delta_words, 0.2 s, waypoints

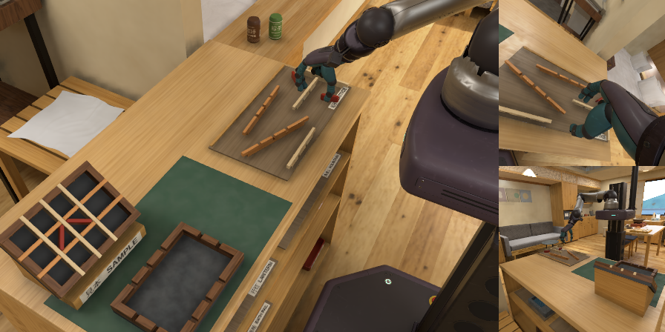R 164 700 913, 0 100 -1, -76 1 65, 57, tips 15 12 124, 24 84 125, 7 83 125, -10 40 66, -21 38 60. Base. Camera 810, 0 73 69, 100 0 0

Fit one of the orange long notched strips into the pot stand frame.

R left 44 down 28 near 29 cw 6 close 20t500510500i500488500m500488500r500500500l500501500 B500500500
